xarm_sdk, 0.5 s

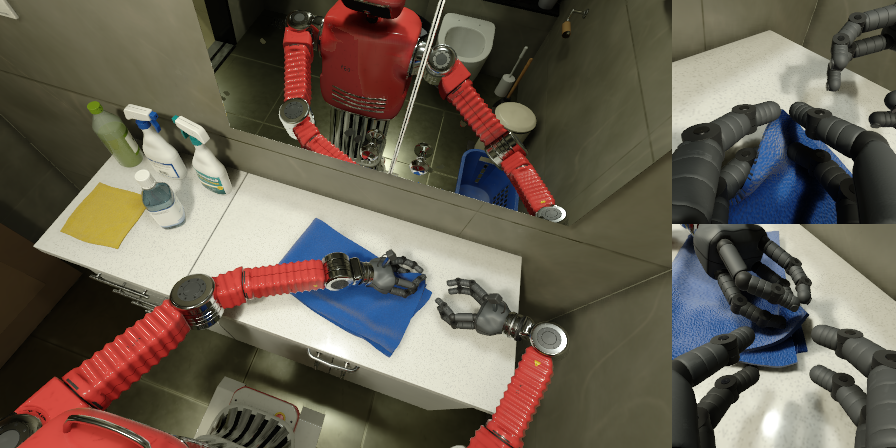R 616 -432 77, 30 83 -47, 94 -34 0, 42, tips 18 -29 146, 18 29 147, -18 29 146, -18 -29 147. L 653 -349 51, 38 -86 -36, -85 -47 24, 6, tips 18 11 147, 18 -11 147, -18 -11 146, -18 11 146. Camera 257 -206 922, 48 11 -87, 32 -95 5
right.set_servo_cartesian([616.1, -431.5, 77.0, -179.6, -62.0, 69.6])
right.set_gripper_position(286)
right.move_thumb(18.5, -29.5, 146.5)
right.move_index(18.4, 29.0, 146.6)
right.move_middle(-18.4, 29.0, 146.5)
right.move_ring(-18.4, -29.1, 146.5)
left.set_servo_cartesian([652.9, -349.4, 51.1, 146.5, -64.6, -30.1])
left.set_gripper_position(39)
left.move_thumb(18.5, 11.2, 146.8)
left.move_index(18.4, -10.6, 146.7)
left.move_middle(-18.4, -11.1, 145.7)
left.move_ring(-18.4, 10.7, 145.8)

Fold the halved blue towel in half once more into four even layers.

right.set_servo_cartesian([616.1, -431.5, 76.9, -179.3, -62.0, 69.3])
right.set_gripper_position(287)
right.move_thumb(18.5, -29.6, 146.5)
right.move_index(18.4, 28.6, 146.5)
right.move_middle(-18.4, 28.6, 146.4)
right.move_ring(-18.4, -28.9, 146.4)
left.set_servo_cartesian([656.8, -347.7, 53.2, 157.5, -67.5, -41.9])
left.set_gripper_position(107)
left.move_thumb(18.5, 15.1, 146.8)
left.move_index(18.4, -14.9, 146.7)
left.move_middle(-18.4, -14.8, 146.4)
left.move_ring(-18.4, 15.0, 146.4)
